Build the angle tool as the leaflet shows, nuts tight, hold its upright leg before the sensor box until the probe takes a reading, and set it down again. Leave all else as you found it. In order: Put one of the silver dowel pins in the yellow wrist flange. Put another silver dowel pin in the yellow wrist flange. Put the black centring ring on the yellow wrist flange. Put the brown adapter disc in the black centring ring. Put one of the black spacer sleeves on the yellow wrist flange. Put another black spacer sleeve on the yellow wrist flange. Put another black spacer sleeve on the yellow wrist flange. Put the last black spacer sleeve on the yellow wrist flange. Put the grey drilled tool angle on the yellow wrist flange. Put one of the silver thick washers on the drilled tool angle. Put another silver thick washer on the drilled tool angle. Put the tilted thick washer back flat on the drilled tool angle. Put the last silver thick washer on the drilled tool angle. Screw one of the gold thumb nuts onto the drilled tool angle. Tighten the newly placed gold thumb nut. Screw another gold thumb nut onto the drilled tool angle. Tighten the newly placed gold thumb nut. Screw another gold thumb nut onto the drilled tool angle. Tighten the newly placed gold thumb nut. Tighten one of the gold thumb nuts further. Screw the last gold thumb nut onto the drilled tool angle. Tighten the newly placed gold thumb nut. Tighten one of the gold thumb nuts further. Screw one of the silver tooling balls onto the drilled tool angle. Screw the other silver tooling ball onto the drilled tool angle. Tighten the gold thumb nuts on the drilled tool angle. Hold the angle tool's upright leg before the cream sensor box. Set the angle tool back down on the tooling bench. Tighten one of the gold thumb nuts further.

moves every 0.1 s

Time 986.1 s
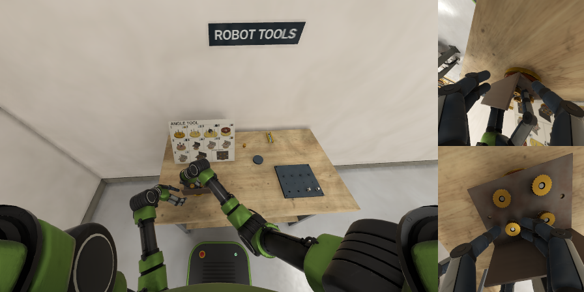C551 R459703337500600500599500490032t500475646i512524647m488524647e532652270 L444700321560578518441529575069t500544645i512458646m488458647e454655218 E500552

R508477504500501500500 L476496504500503507500
R523481508500503500500 L474496507501504511500
R540487513500505500500 L475497509501505514500
R555494518500506500500 L477496511501506516500
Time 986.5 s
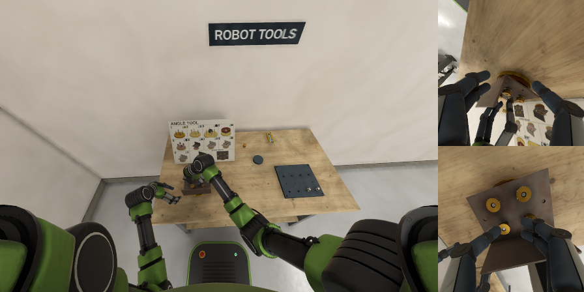C551 R466697340500600500599500486032t500475646i512524647m488524647e534653269 L436700324552584516441522578069t500544645i512458646m488458647e454656222 E500552

R564497522500507500500 L478495512501506516500
R567499524500508500500 L480495512502507516500
R568498524500508499500 L481496514502506516500
R567499519500508499500 L483497515502506517500
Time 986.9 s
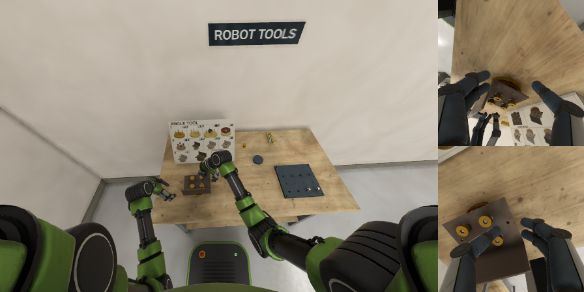C551 R486697348500600500598500478032t500475646i512524647m488524647e541655268 L429699328538592514444510582069t500544645i512458646m488458647e451657226 E500552

R567499512500507499500 L484497518501506516500
R569502504500506499500 L487497518501505514500
R571502499501506499500 L489498517501504511500
R572502498501506499500 L494498512501503508500
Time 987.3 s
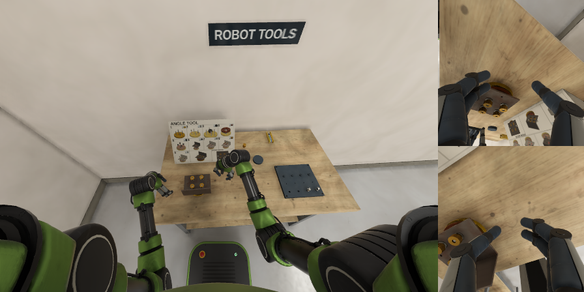C551 R508697350500600500596500471032t500475646i512524647m488524647e548656264 L424698333525596513448502585069t500544645i512458646m488458647e448658230 E500552

R572500498500506500500 L497499506
R573499499500506500500
R574499499500506500500
R575499499500507499500
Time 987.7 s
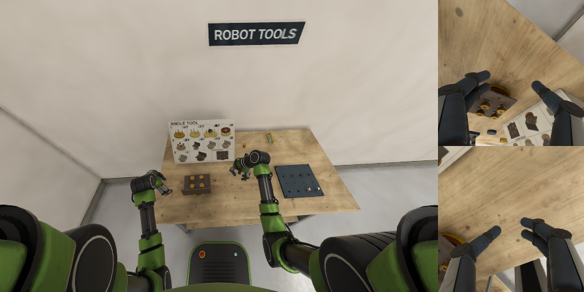C551 R531697350499600500594501465032t500475646i512524647m488524647e553657259 L423698335522597513449500586069t500544645i512458646m488458647e448658232 E500552

R575500499500507499500
R575502498500507499500
R574503497500506499500
R574501496500506499500
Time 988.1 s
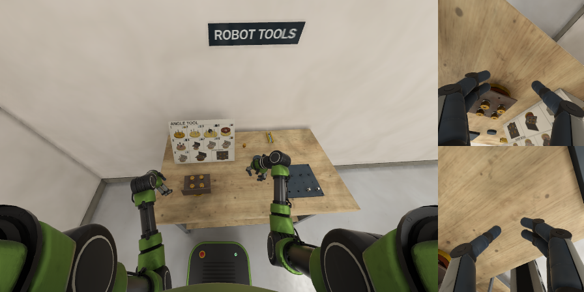C551 R555698350499600500591501458032t500475646i512524647m488524647e556658258 L423698335522597513449500586069t500544645i512458646m488458647e448658232 E500552

R573500496499506499500
R572500494500505499500
R571503491500504499500
R571504486500502499500
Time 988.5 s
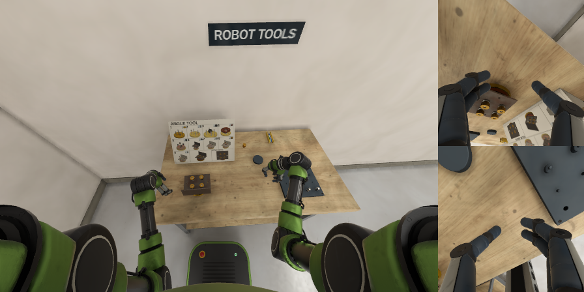C551 R577698348499600500588501453032t500475646i512524647m488524647e560657260 L423698335522597513449500586069t500544645i512458646m488458647e447658231 E500552

R570504482
R569503478
R568502477
R567502477
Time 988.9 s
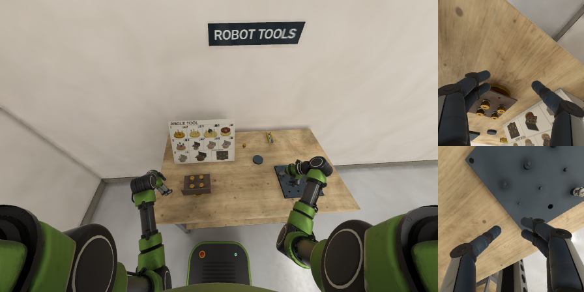C551 R597700343500600500588501453032t500475646i512524647m488524647e566656262 L423698335522597513449500586069t500544645i512458646m488458647e447658232 E500552

R566502479
R564502484500497499500
R561502489500495499500
R555502493499493499500
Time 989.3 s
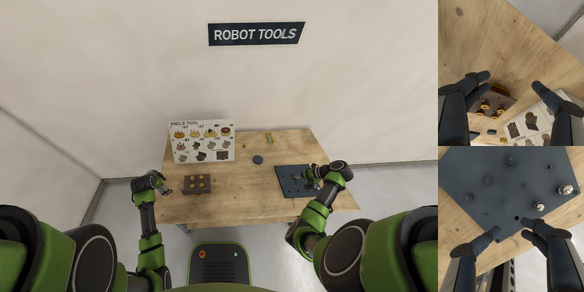C551 R619701337500600500590500456032t500475646i512524647m488524647e575654266 L423698335522597513449500586069t500544645i512458646m488458647e447658232 E500552

R547504494499493500500
R537506495500494500500
R527508495500496500500
R517509497500497499500
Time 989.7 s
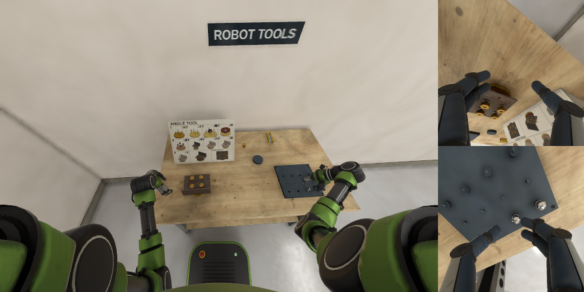C551 R631703336499600500592501461032t500475646i512524647m488524647e583650271 L423698335522597513449500586069t500544645i512458646m488458647e447658231 E500552

R510509498
R504507499
hold
hold
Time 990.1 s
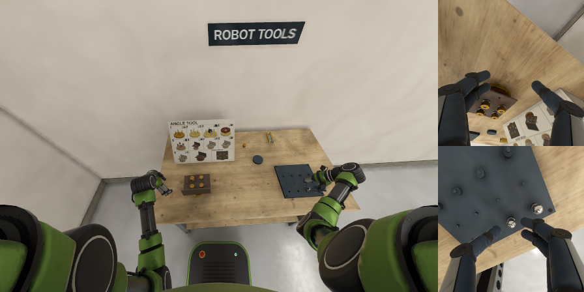C551 R633705336500600500593500463032t500475646i512524647m488524647e585649272 L423698335522597513449500586069t500544645i512458646m488458647e447658231 E500552

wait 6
R498499499 L498500499
hold
hold
L498500499
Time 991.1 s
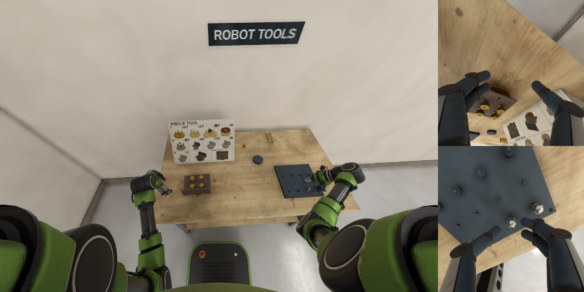C551 R633705336500600500593500463032t500475646i512524647m488524647e585649271 L423698335522597513449500586069t500544645i512458646m488458647e447658232 E500552

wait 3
R499500500
R499502499
R500506499
R500509498
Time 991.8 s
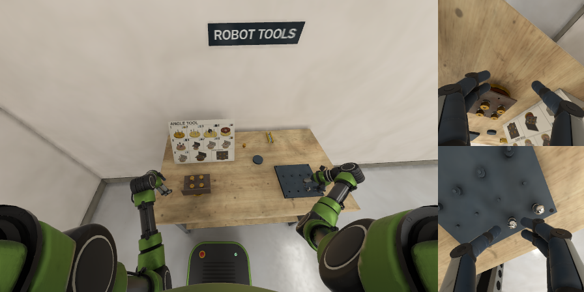C551 R633706336500600500593500463032t500475646i512524647m488524647e585649271 L423698335522597513449500586069t500544645i512458646m488458647e447658232 E500552

R500511499
R499510500
R499509500
R499506500
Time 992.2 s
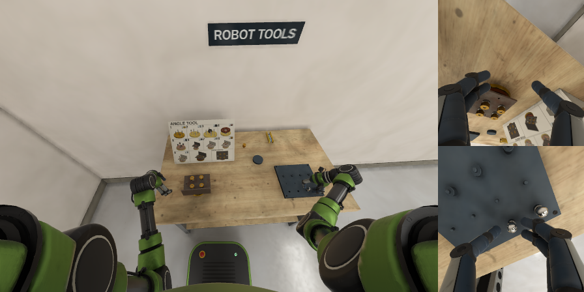C551 R633710336500600500593500463032t500475646i512524647m488524647e585649272 L423698335522597513449500586069t500544645i512458646m488458647e447658232 E500552

hold
R499501499
R499500499
hold
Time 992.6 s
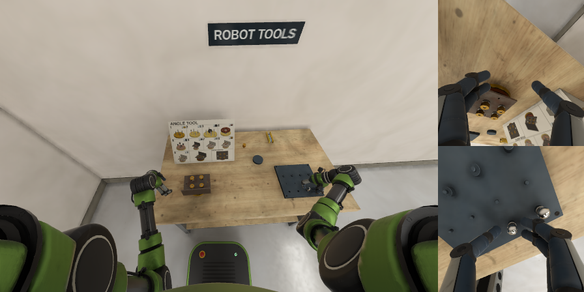C551 R633711336500600500593500463032t500475646i512524647m488524647e585649272 L423698335522597513449500586069t500544645i512458646m488458647e447658232 E500552

hold
Rt500505500i500496500m500496500
Rt500506500i500495500m500495500
Rt500506500i500495500m500495500
Rt500506500i500495500m500495500
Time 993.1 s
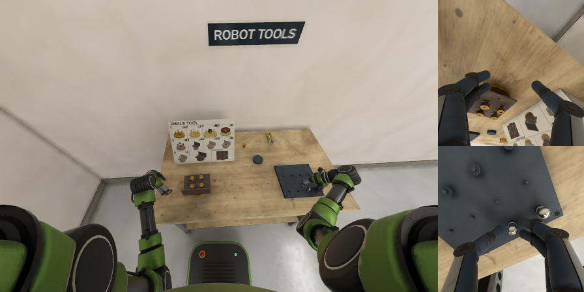C551 R633711336500600500593500463023t500480646i512520647m488520647e585649272 L423698335522597513449500586069t500544645i512458646m488458647e447658232 E500552

Rt500506500i500495500m500495500
Rt500506500i500495500m500495500
Rt500506500i500495500m500495500
Rt500506500i500495500m500495500
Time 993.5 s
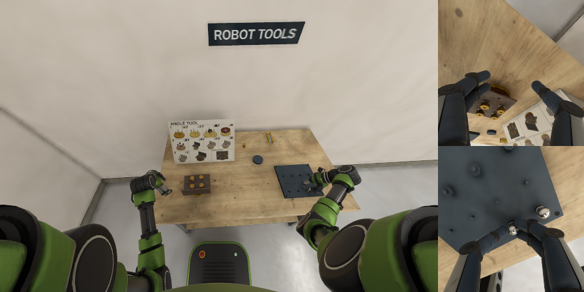C551 R633711336500600500593500463011t500486646i512515647m488515647e585649272 L423698335522597513449500586069t500544645i512458646m488458647e447658232 E500552

Rt500502499i500499500m500499500
Rt500507497i500496498m500495498
Rt500512494i500491496m500491496
Rt500516492i500488495m500488495
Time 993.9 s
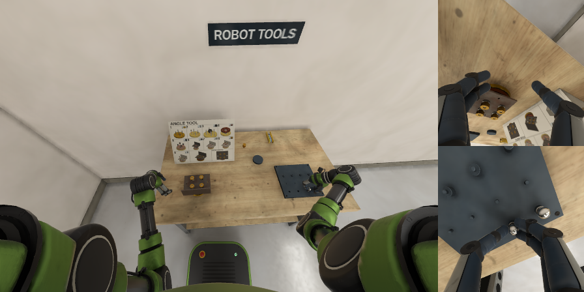C551 R633711336500600500593500463008t500488646i512514647m488514647e585649272 L423698335522597513449500586069t500544645i512458646m488458647e447658232 E500552

hold
Ri500488495m500488495
Rt500513494
hold
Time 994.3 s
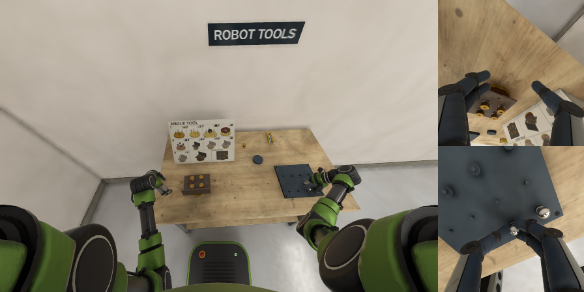C551 R633711336500600500593500463007t500490645i512513646m488514647e585649272 L423698335522597513449500586069t500544645i512458646m488458647e447658232 E500552

R499498499
R499497499
R499495499
R499493499
R499491499
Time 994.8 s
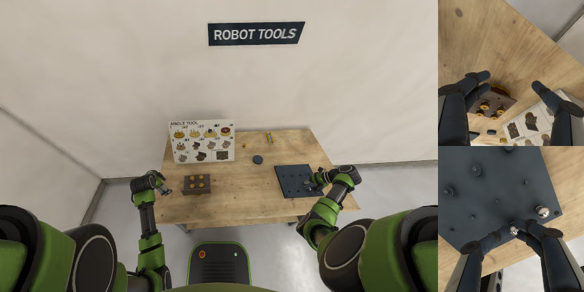C551 R633710336500600500593500463007t500490645i512513646m488514646e585649272 L423698335522597513449500586069t500544645i512458646m488458647e447658232 E500552

R499490499
R499489499
R499488499
R499487500
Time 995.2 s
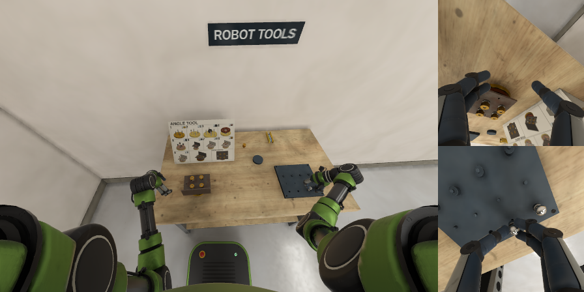C551 R633707336500600500593500463007t500490645i512513646m488514646e585649271 L423698335522597513449500586069t500544645i512458646m488458647e447658232 E500552

R499487500
R499488499
R499490499
R499492499
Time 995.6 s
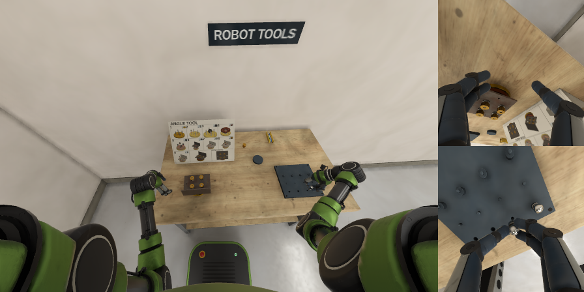C551 R633704336500600500593500463007t500490645i512513646m488514646e585649271 L423698335522597513449500586069t500544645i512458646m488458647e447658232 E500552

hold
hold
R500498499
hold
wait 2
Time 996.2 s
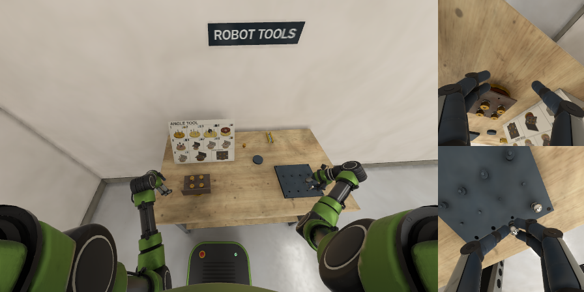C551 R633702336500600500593500463007t500490645i512513646m488514646e585649272 L423698335522597513449500586069t500544645i512458646m488458647e447658232 E500552

R495497499500501500500
R489495500500502500500
R480493502500503500500t500512495m500487494
R472492505500504500500
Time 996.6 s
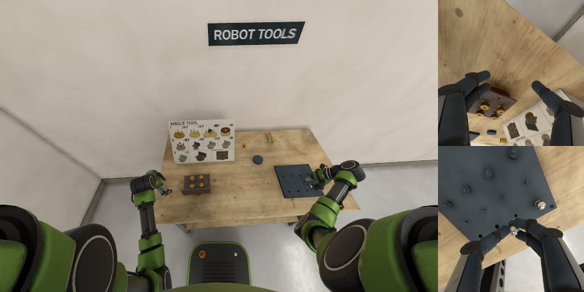C551 R629701337500600500592500461007t500489645i512513646m488513646e583650271 L423698335522597513449500586069t500544645i512458646m488458647e447658232 E500552

R461491508500505500500
R451491510501505500500
R442492512
R436492513
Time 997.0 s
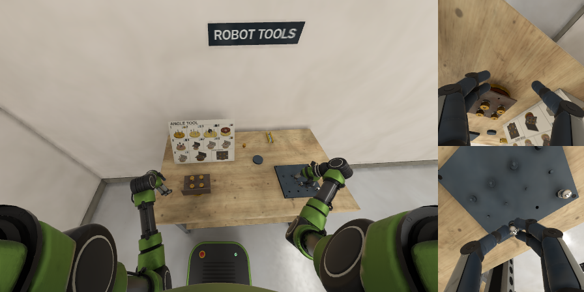C551 R614699340501600500590499456007t500489645i512513646m488513646e575653268 L423698335522597513449500586069t500544645i512458646m488458647e447658232 E500552

R433491514500501500500
R431490514
R430490514500500499500
R429491513 L500500499
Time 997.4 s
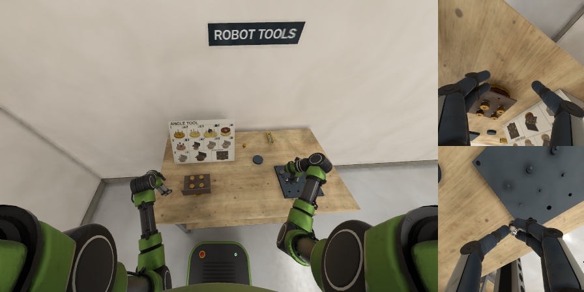C551 R593696345502600500590498456007t500489645i512513646m488513646e567656264 L423698335522597513449500586069t500544645i512458646m488458647e447658232 E500552

R431492512500499499500
R432493511
R433497507499498499500
R432500503
